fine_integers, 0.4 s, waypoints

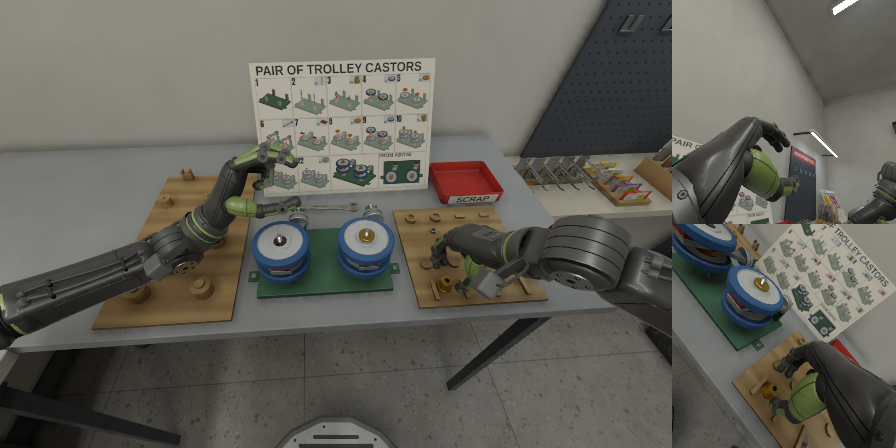R 375 -205 50, 3 1 -100, 91 40 3, 37, tips 15 20 124, 24 73 125, 6 73 125, -10 40 66, -21 39 60. L 429 68 214, 7 -100 1, -50 -4 -87, 44, tips 15 -17 124, 24 -76 125, 6 -76 125, -10 -40 66, -22 -39 59. Base. Head 0 48. Camera 100 0 489, 67 0 -74, 0 -100 0
37527,-20478,4952,17060,26186,347,3749,1474,2048,12438,2421,7301,12533,634,7293,12523,-984,4020,6574,-2137,3866,5994,42924,6807,21374,5830,-19254,19780,4351,1479,-1735,12420,2356,-7578,12522,621,-7594,12545,-984,-3995,6584,-2156,-3930,5940,0,0,0,11,8392

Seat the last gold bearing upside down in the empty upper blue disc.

37551,-20642,2331,17028,26147,398,3772,1484,2018,12438,2420,7305,12531,628,7244,12514,-988,4013,6577,-2113,3866,5993,42928,6807,21374,5806,-19234,19779,4365,1492,-1717,12421,2354,-7581,12520,618,-7579,12538,-992,-4015,6573,-2135,-3932,5944,3,-16,-2,40,8372
